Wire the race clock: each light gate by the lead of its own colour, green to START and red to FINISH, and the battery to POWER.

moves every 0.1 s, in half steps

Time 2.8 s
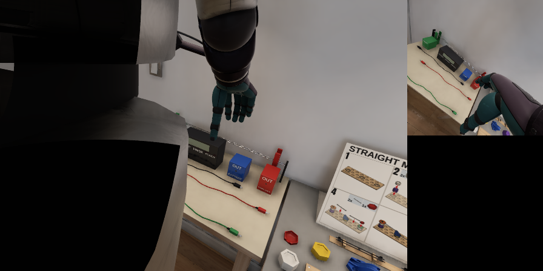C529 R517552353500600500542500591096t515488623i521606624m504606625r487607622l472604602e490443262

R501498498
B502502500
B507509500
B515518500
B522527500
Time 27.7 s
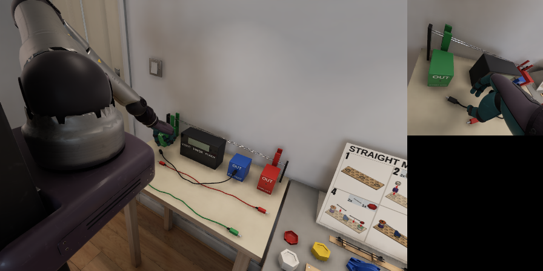C529 R466628447496600507589500545027t515526624i524568626m506568625r490540566l479539559e400509391

R482536517
R494522508
R499508502500500500500
hold
hold
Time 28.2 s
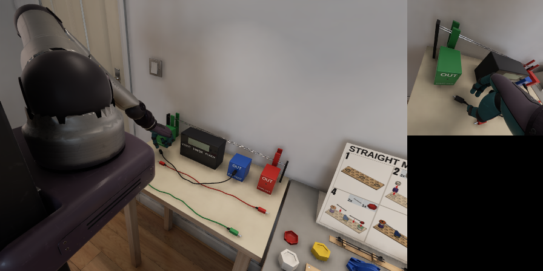C529 R464632449496600507589500546027t515526624i524568626m506568625r490540566l479539559e400514391

hold
R501502498
R499514504500498500500
R495530514
R495542520500496500500
R493548520502496500500
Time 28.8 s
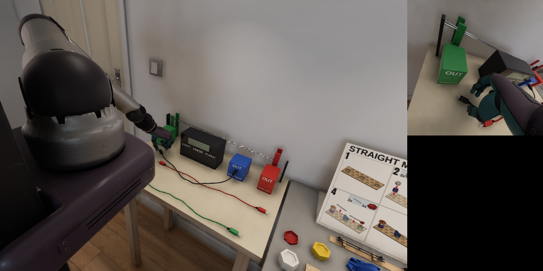C529 R464637452496600507588500547027t515526624i524568626m506568625r490540566l479539559e400519392

R493544514
R496536507t500505500i500494500m500495500
R499520502
R500508500t500505500i500493499m500495500
Rt500504500i499493499m500496500
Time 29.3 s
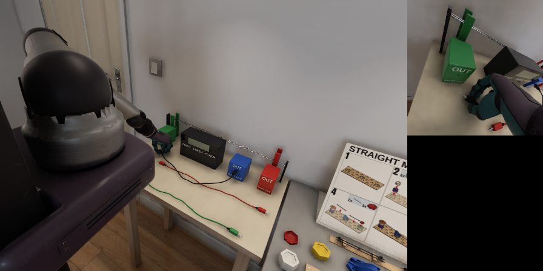C529 R463643454496600508588500548016t515531624i524561625m506563625r490540566l479539559e399527393

Rt500504500
R499500496t500504500i500496500m500496501
Rt500505500i500496500m500496501
Rt501500500i500501500m500496501
Rt500499500m500498500
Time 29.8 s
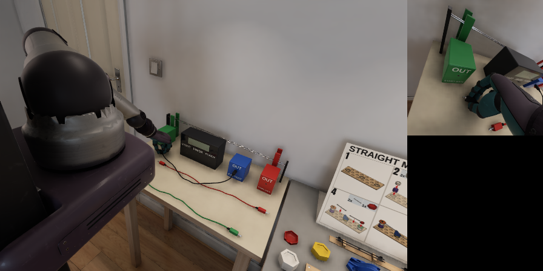C529 R463643454496600508588499548011t515532625i524558626m506559626r490540566l479539559e399527393

Rt501511496i499495498m500497498r500500499l500500499
Rt502521493i498490497m500493496r500500497l501500498
Rt503527489i498487495m499490495l501500497
Rt503525490r500500497
R495484489r500500497l501501497
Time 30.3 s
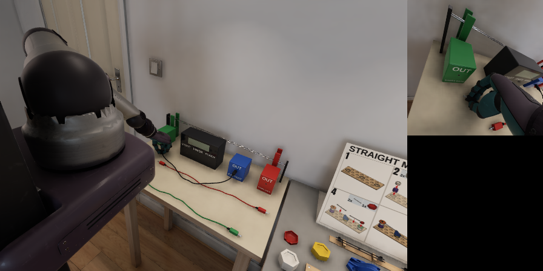C529 R463643454496600508588500548007t515536624i524557625m506558624r490540563l479539557e399527393

R492464475r500500497
R499446455500510500500r500500497l500500498
R516440434500524500500r500500497l500500498
R536448421500538500500
R551458415500548500500
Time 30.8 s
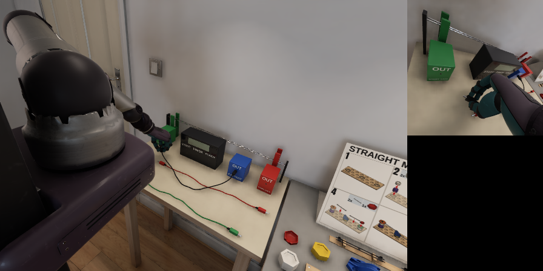C529 R465633442497600509594500534007t515536624i524557625m506558625r490540559l479540553e395518388

R563472414498554500500i497487495r500501498l500501498
R574482416498556500500
R580488418500556500500
R584492423500556500500r499501499l500501499
R586494431500556500500
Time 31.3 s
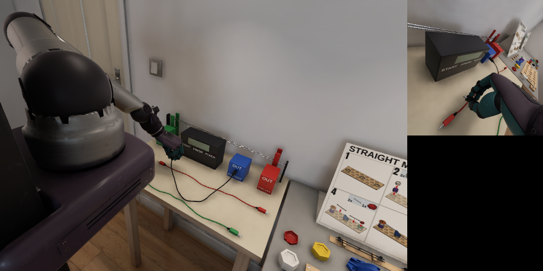C529 R482629424501600509600500492007t515536624i524556625m506558625r490541557l478541551e395519388

R590498438498556500500
R592502446500556500500r500502499l500501500
R594506456500556500500
R594512472500548500500
R593516491500540500500
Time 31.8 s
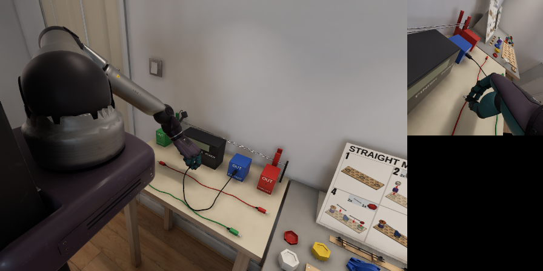C529 R502631414504600508588501452007t515536624i524556625m506558625r490543556l478542551e406525398

R578516514500526500500
R559514531
R537510532
R520506524
hold
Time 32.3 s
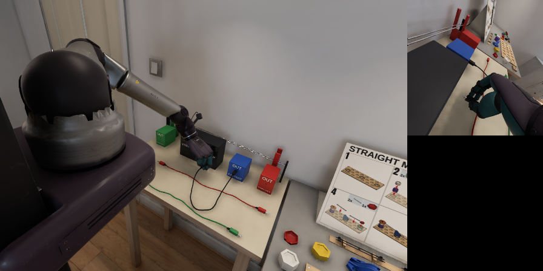C529 R513633420504600507583500445007t515536624i524556625m506558625r490543556l478542551e417532404

hold
hold
R507498511500502500500
R514500521
R518500531500504500500
R519498528
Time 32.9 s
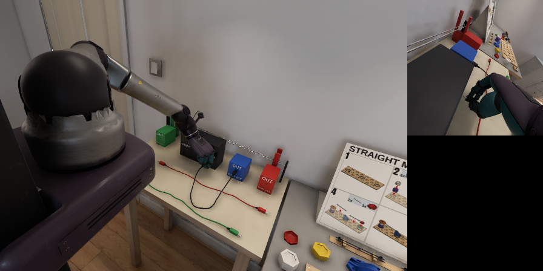C529 R515634423505600507583500444007t515536624i524556625m506558625r490543556l478542551e420534405

R516498523
R510498516t504523491i496486494
R507498513
R507498511502500500500
R507498511504500499500
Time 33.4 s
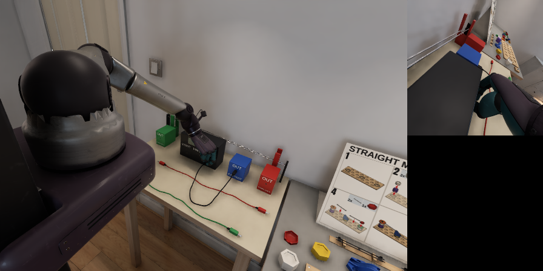C529 R517633428505600507582500443007t514535624i523557625m506558624r490543556l478542551e423535406

R507498511505500497500e495512497
R507498513505500497500
R508498515505500497500
R508498516
R509498518
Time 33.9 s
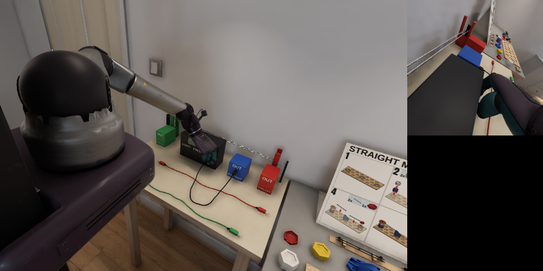C529 R518633429507599510582500443007t513536624i522557625m505558625r490543556l478542551e423537405

R506498515
hold
R501498506
R500498500
R497498495
